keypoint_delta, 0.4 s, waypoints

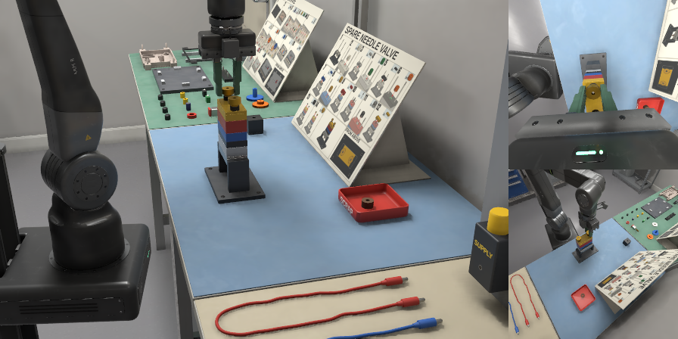R -61 392 1280, -1 100 0, 97 1 25, 26. Base. Camera 598, -1 41 91, 100 1 0

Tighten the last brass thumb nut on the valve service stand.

R500500500505500523495500476 B500500500
